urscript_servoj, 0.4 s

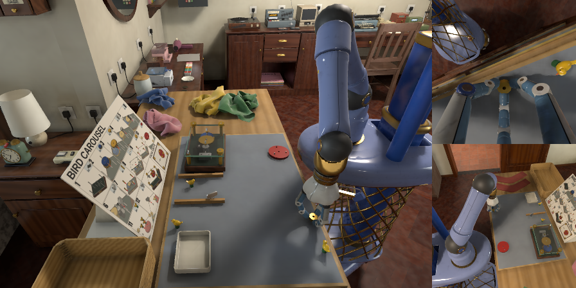R joints -28 35 38 113 -31 43 49, 281 362 30, 0 0 -100, 81 59 0, 19, tips 0 -17 146, 15 10 146, -15 9 146. Torso joints 515. Base. Camera 556 849 648, 0 -81 -58, -100 2 -3
servoj([-0.4890, 0.6037, 0.6678, 1.9690, -0.5440, 0.7534, 0.8506])
rq_move(221)
set_thumb([0.000, -0.017, 0.146])
set_index([0.015, 0.010, 0.146])
set_middle([-0.015, 0.009, 0.146])
set_torso([0.515])
set_base([0.000, 0.000, 0.0000])

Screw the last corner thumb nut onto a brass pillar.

servoj([-0.4610, 0.5543, 0.7042, 1.9576, -0.4950, 0.8072, 0.8144])
rq_move(248)
set_thumb([0.000, -0.010, 0.144])
set_index([0.008, 0.004, 0.142])
set_middle([-0.008, 0.004, 0.142])
set_base([0.000, 0.000, 0.0001])
